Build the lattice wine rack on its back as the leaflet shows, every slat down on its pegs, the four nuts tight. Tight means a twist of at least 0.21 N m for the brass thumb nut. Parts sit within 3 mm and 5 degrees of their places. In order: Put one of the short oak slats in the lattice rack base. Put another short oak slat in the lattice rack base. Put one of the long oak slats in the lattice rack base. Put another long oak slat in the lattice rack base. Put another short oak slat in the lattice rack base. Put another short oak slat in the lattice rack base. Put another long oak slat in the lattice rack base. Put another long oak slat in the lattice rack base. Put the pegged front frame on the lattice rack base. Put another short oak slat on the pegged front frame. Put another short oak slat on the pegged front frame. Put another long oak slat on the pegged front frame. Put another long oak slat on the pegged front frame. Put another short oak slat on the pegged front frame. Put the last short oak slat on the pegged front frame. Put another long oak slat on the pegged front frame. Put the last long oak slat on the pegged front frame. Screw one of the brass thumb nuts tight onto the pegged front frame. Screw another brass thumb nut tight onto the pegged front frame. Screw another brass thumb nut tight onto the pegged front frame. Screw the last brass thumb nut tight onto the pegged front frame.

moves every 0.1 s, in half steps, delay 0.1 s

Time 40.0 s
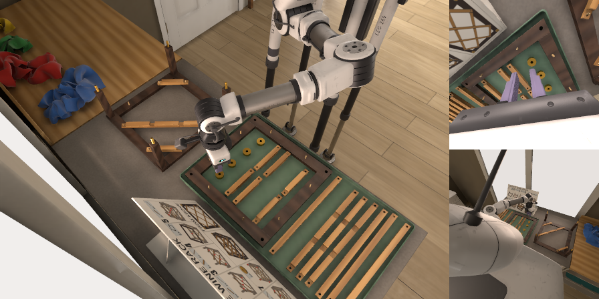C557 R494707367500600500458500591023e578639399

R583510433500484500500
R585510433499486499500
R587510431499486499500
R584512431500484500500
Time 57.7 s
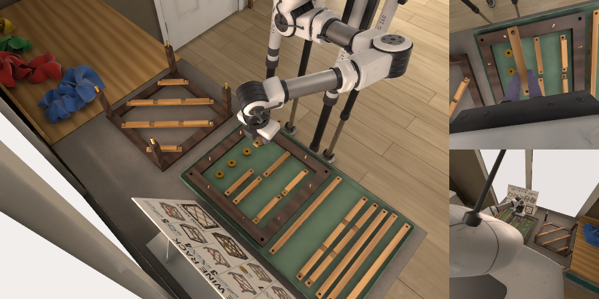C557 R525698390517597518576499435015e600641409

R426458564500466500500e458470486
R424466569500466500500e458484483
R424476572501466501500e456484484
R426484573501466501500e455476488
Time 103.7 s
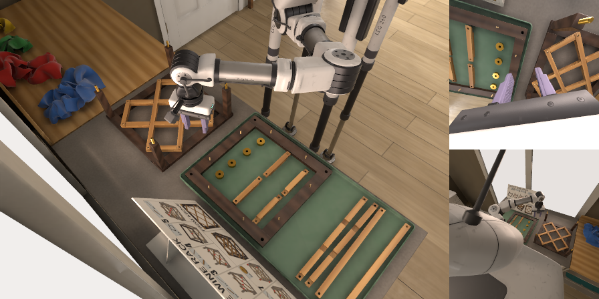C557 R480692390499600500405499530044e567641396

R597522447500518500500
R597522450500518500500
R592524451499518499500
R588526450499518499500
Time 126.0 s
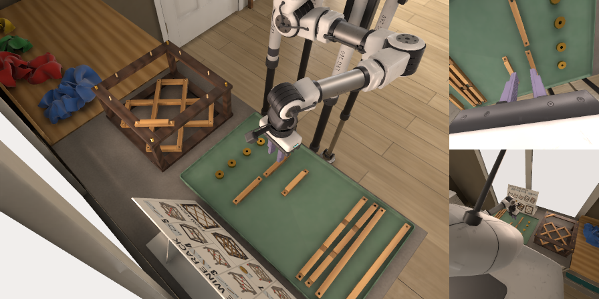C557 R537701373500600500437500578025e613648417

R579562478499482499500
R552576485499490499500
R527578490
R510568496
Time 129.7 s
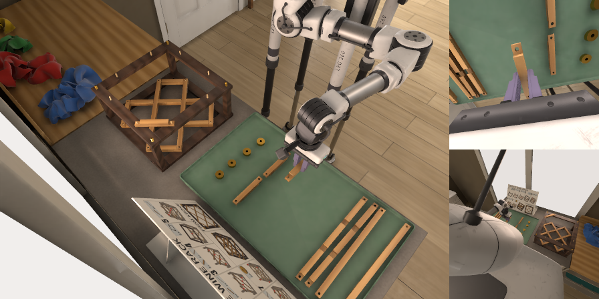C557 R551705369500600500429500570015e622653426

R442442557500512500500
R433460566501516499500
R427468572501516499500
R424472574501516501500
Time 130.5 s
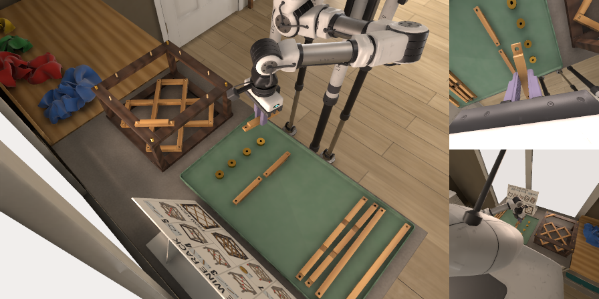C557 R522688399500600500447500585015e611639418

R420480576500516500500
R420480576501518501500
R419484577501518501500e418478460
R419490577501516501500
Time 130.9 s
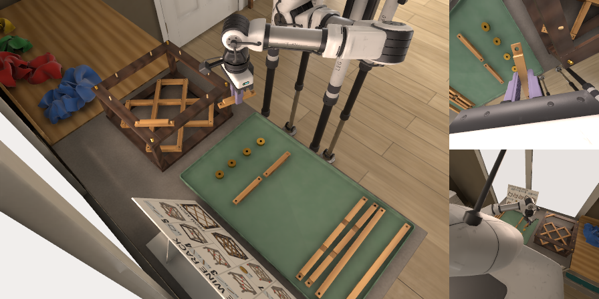C557 R505684415500600500459500591015e597632410

R419492577500516500500e397492458
R420492576500518500500e390508457
R422492574501518501500e387500471
R420492576501516501500e387488485
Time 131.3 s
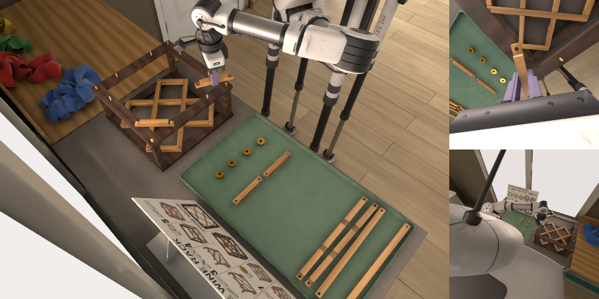C557 R487682432500600500471500596015e574630401

R420492579501516501500e376508485
R422494577500518500500e374510492
R422498577500518500500e380494509
R422500577501516501500
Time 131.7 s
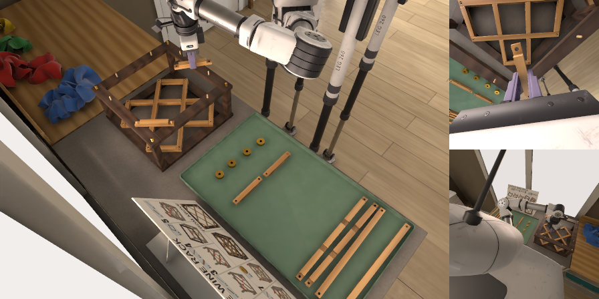C557 R470681449501600500483500599015e547630398

R420502579500518503500e382510523
R420510579500518503500e375530527
R423520576500514500500e389524533
R434526567500510500500
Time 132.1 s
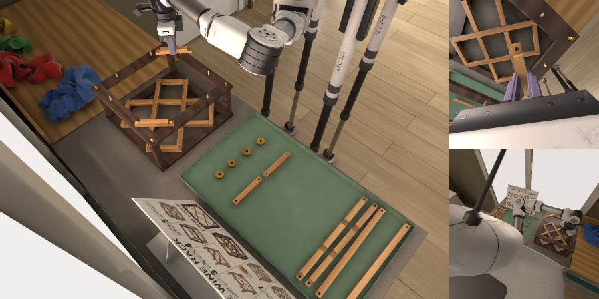C557 R453682467500600500496500600015e521632404

R457532545
R479536521
R491524506
hold
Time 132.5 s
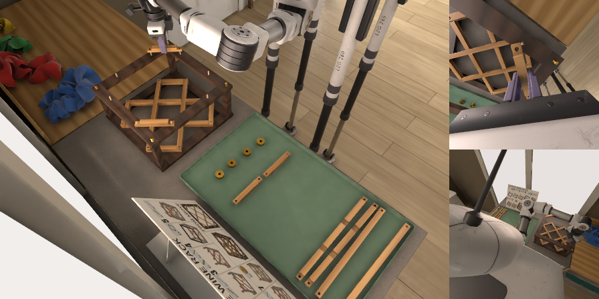C557 R445689475500600500499500600015e507634410

R500500500
hold
R500502500
R499502507
R498502516
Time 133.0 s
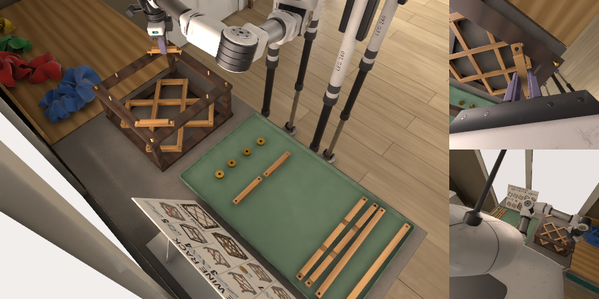C557 R444689475500600500499500600015e507635410

R498500513
hold
hold
R500502500
R500506500
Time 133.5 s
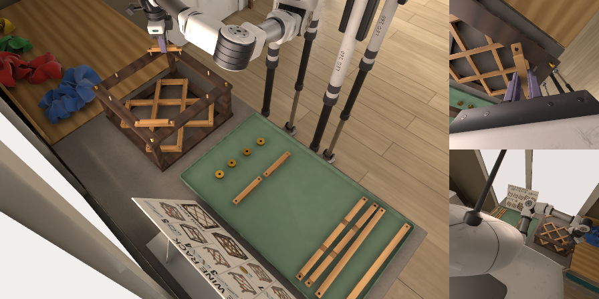C557 R444690477500600500499500600015e505635411

R500512500
R499518499
R500522500
R500522500
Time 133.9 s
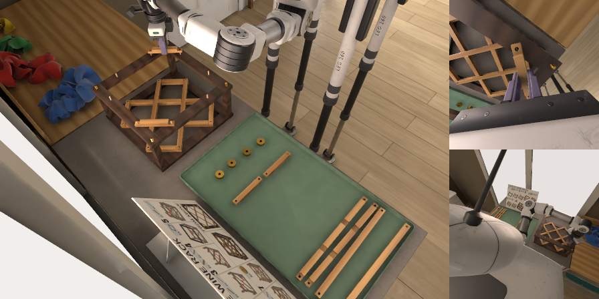C557 R444692477500600500499500600015e505636411

R500512500
R500504500
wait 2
R500502500500500500514
R500502500500500500512
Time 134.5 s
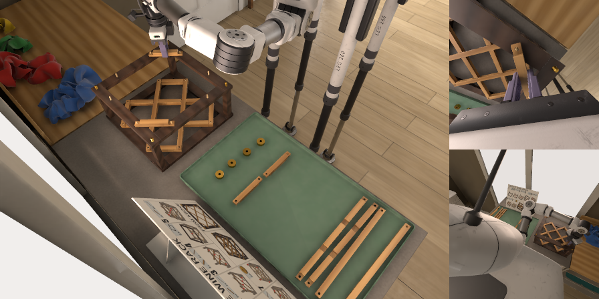C557 R444695477500600500499500600015e505637410

hold
hold
R506484492
R514456477
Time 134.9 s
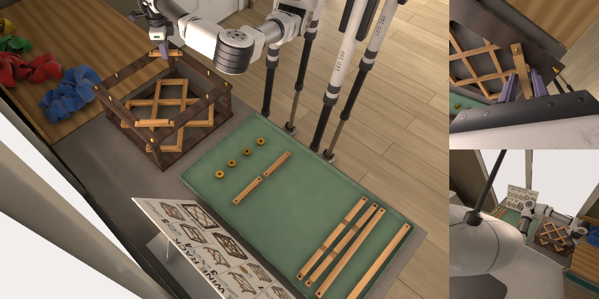C557 R444695477500600500499500600029e505637410

R529448455500498500500
R547462431500494500500
R559478417500490500500
R564488414500488500500e599510458
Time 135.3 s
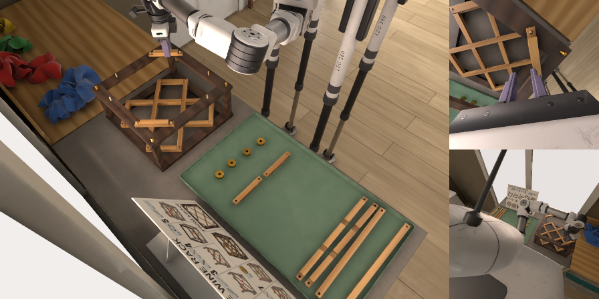C557 R450686468500600500497500600027e516634406

R567494414500486500493e604516463
R567498411500486500500
R566500410499488499500
R564502411500488497500
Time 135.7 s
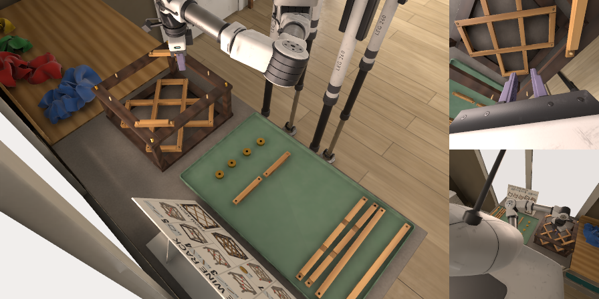C557 R464685449499600500487500599027e539636397

R562504411500488497500
R563506410500488500500
R562506409500488500500
R562506409499486499500
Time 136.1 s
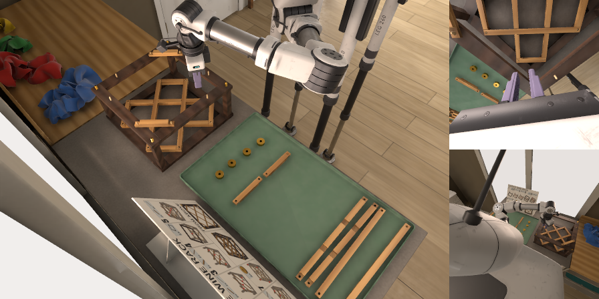C557 R478685429499600501478499598020e561641395

R562508409499486499500e589494522
R563510410499488499500e586488528
R564512411500488500500e575508525
R563514410500488500500
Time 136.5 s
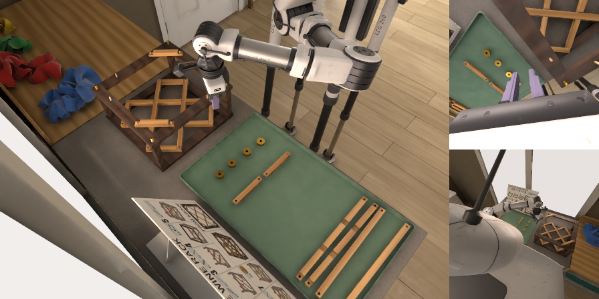C557 R492687409500600500469500595020e581642399

R563514410499488499500
R562514411499486499500
R562512411500486500500
R562512411500488500500
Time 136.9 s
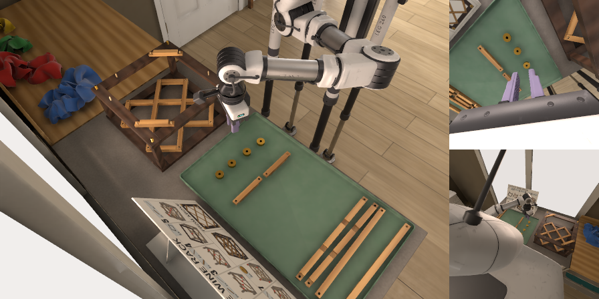C557 R505690389500600500460499592020e593646404

R562516411499488499500
R562518411499488499500
R564520411497488500500
R563522413499488501500
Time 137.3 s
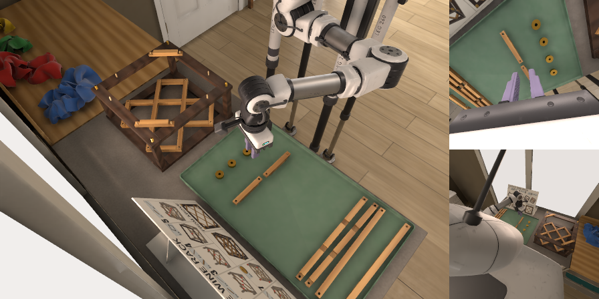C557 R519693370500600501451499587020e600649407

R562522414500488500500
R560524416499488499500
R559526414499486499500
R557528413499486499500
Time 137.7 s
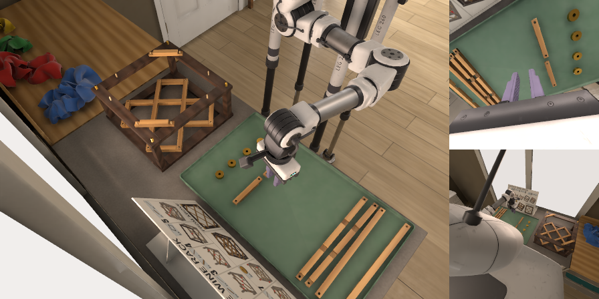C557 R533698351500600501444499583020e602652407

R557530413497488500500
R557532413497488500500
R556536414500488500500
R556542417500488500500
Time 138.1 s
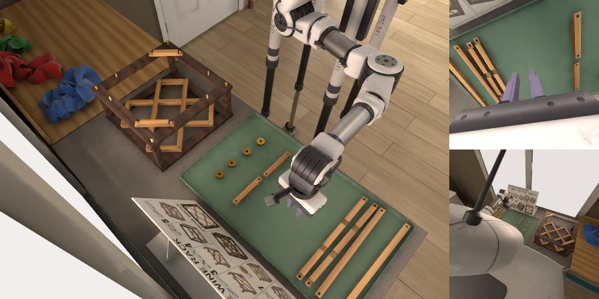C557 R546705332500600500436499576020e598655405

R552550421497488500500
R544560428497492500500
R532560444499496499500
R517556466499498499500
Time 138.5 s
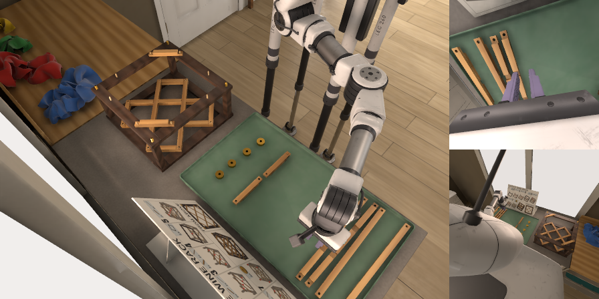C557 R557716315499600501430499571020e588660399

R507540485
R500518494
hold
hold
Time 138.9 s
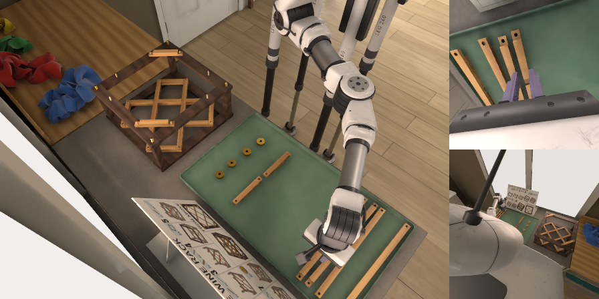C557 R560724310500600501429499570020e583664397

hold
R501504504
R503508509
R503516506
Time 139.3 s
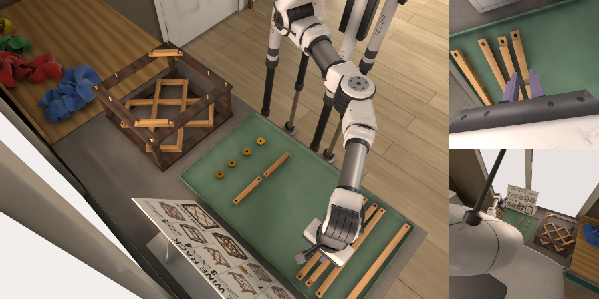C557 R560725311500600500429500570020e584664398

R500520503
R501524501
R501524501
R500522500
